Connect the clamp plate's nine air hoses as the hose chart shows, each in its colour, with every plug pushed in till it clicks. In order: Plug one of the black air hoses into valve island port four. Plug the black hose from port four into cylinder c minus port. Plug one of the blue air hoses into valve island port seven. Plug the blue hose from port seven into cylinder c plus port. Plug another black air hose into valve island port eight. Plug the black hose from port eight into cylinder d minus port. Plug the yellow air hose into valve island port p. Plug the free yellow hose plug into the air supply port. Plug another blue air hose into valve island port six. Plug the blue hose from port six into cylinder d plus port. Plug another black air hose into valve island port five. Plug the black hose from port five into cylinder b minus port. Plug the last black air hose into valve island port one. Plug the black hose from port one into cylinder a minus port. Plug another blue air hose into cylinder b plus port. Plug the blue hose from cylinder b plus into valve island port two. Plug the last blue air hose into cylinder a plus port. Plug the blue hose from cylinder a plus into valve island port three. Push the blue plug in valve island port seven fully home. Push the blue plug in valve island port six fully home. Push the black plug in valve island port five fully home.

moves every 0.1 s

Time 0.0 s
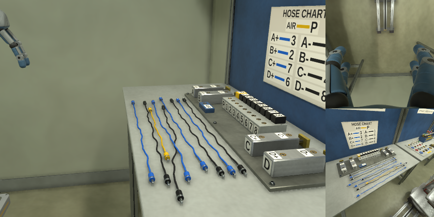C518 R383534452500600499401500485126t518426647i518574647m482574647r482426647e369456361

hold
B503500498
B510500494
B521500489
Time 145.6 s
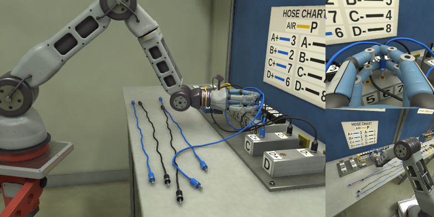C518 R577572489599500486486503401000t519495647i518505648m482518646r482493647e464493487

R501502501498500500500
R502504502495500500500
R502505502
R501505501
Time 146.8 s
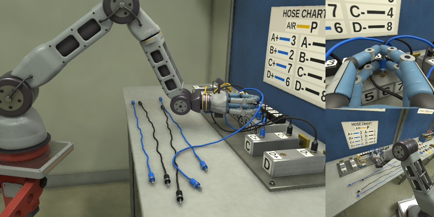C518 R577575490599499486486498401000t519495647i518505648m482519646r482493647e466496488

Rt500511494i500483491m500483494r500516492
Rt500504497i500493495m500487497r500507496
Rt500496499i500503498m500491499r500498499
Rt500495499i500505499m500492500r500496499
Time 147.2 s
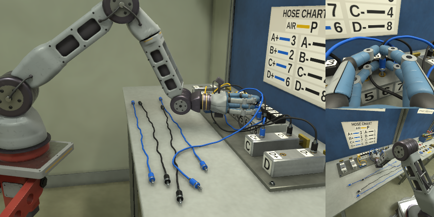C518 R577575489599499486486498401000t519492646i518506646m482518647r482491647e466496488

R500501501t500496500i500506500m500490499
Rm500490499r500498500
R499501501i500504501m500489498r500499500
R498502501i500501500m500489497
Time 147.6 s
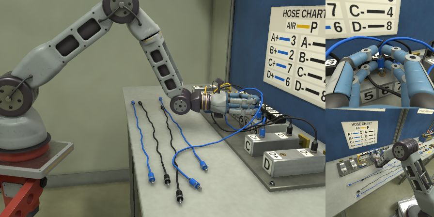C518 R577575489599500486486498401006t519490647i518512647m482515649r482488647e466496488

R498502502i500499500m500488496r500501500
R497503502
R498503502m500488495r500503499
R499504501m500488495
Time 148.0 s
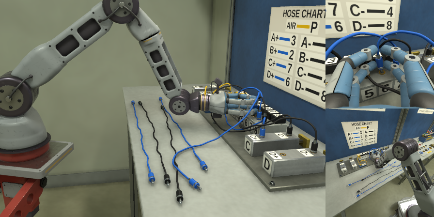C518 R576576490599499486486498401006t519489647i518511646m482514648r482486647e466496488

R500505501m500487495r500504499
R500506501m500487494r500505498
R500506501t499501499r500506498
Rm500487494
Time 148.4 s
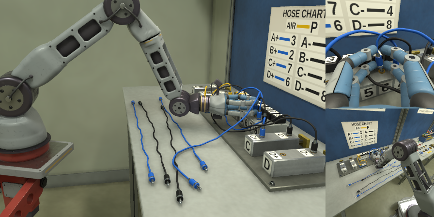C518 R576577489599499486486498401006t519489647i518511646m482513648r482487647e467496488

Rt499502499m500486494r500506498
Rr500507498
Rt500501500m500488495r500505498
R500503501t500504500i500496500m500495498r500503499
R500502499t500505500i500495500m500497499r500502499
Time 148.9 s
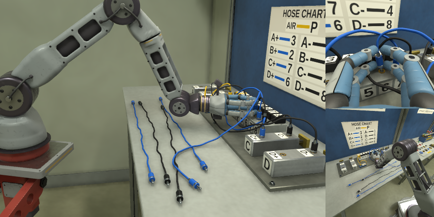C518 R576577489599499486486498401003t518490647i518509647m482515648r482487647e467497488

R500501498t500505500
R499501497t500505500i500495500m500496499
Rt500505500i500495500
R499501498t500506500i500494500m500497499
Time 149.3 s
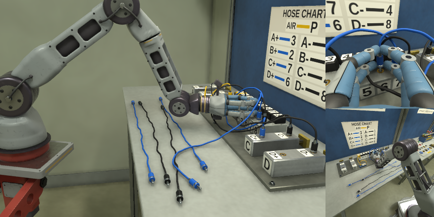C518 R576577489599499486486498401000t518495648i518506648m482514648r482486647e467496487

R499502499t500503499i500495498m500494498r500505499
R500503500t500509495i500487493m500485494r500514495
R500504500t500515492i500478488m500477490r500523490
R500505500t500518491i500475486m500474488r500526488
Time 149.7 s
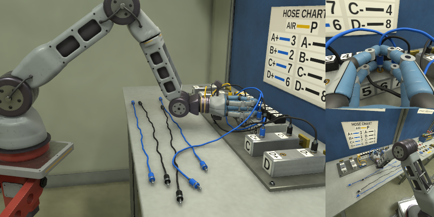C518 R576577488599499486486498401000t519496647i518505647m482513647r482487647e467497487

R500505500t500517491
R500506500
hold
hold
hold
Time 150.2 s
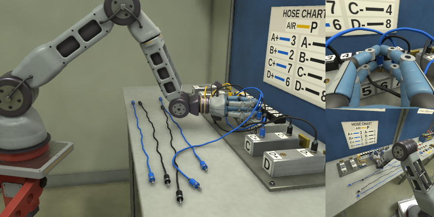C518 R576578489599499486486498401000t519496647i518506648m482513647r482488647e467497487

hold
R500503500
R501502500t500512493i500481490m500479491r500520491
R500502500t500502497i500494496m500490496r500510496
R500501500500500501500t500494499i500504499m500498499r500502499
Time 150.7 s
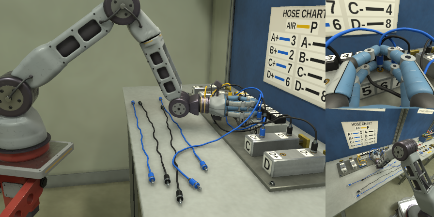C518 R576577489599499486486498401000t519494647i518506647m482513648r482487647e467497487

R500501500500500504500t500493500i500506499m500499499r500501499
R500500500501500508500t500495500i500506500m500498499
R500500500501500511500i500504500
R500499500501500511500m500496498
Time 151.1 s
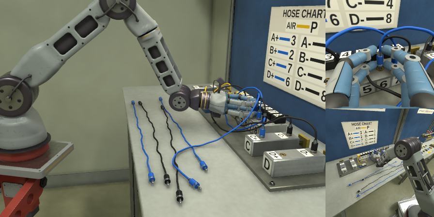C518 R576578488598511486486498401007t519488646i518512646m482514648r482486647e464493487

R500500500501500507500r500503498
R500501500m500495498r500504498
R500502500
R500503500i500499500
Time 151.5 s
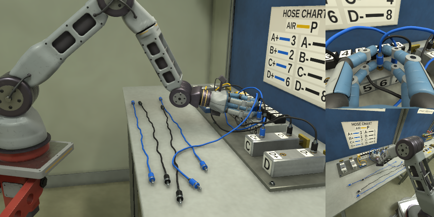C518 R576578488598515486486498401007t519488646i518512646m482514647r482487647e462491486

R500504500t500504499i500494498m500492497r500507497
R501504500t500506498i500491496m500489496r500511496
hold
Rt500502499i500496499m500493498r500507498
